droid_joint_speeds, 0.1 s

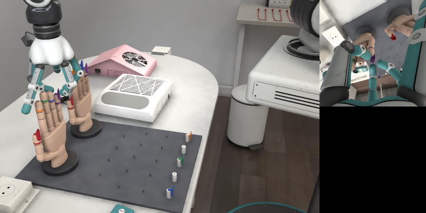R joints -37 47 70 0 63 -171, 589 401 215, 0 0 -100, -88 -48 0, 22, tips 0 -19 133, 113 -37 129, 11 16 133, -11 15 132, -113 -37 129. Torso joints 683. Camera -13 907 598, 44 -74 -50, -86 -51 -1

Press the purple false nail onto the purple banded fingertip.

[-0.01, -0.02, 0.04, 0.00, -0.02, 0.01, 0.88, 0.000, 0.025, 0.000, 0.000, 0.000, 0.000, -0.010, -0.022, 0.001, 0.010, -0.012, 0.000, 0.000, 0.000, 0.000, 0.000]
